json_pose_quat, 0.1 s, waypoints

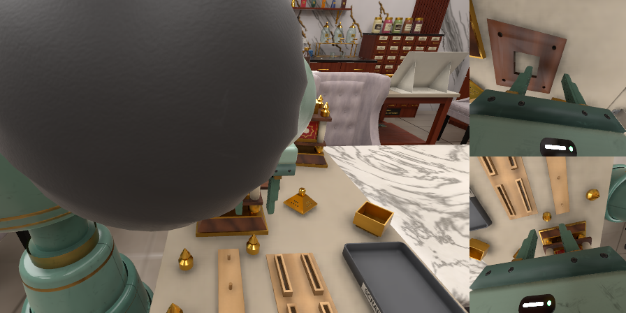R 389 -74 109, -1 0 -100, -100 0 1, 44. L 435 246 36, 0 0 -100, 7 100 0, 59. Base. Camera 325 -437 386, 7 89 -44, 100 -7 2
{"right": {"position": [0.389, -0.074, 0.109], "rotation": [0.001, 0.706, -0.708, -0.004], "gripper": 0.044}, "left": {"position": [0.435, 0.246, 0.036], "rotation": [0.001, 0.034, 0.999, 0.001], "gripper": 0.059}, "base": [0.000, 0.000, 0.000]}

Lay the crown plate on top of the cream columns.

{"right": {"position": [0.389, -0.074, 0.107], "rotation": [0.001, 0.706, -0.708, 0.000]}, "left": {"rotation": [0.000, 0.034, 0.999, 0.002]}}
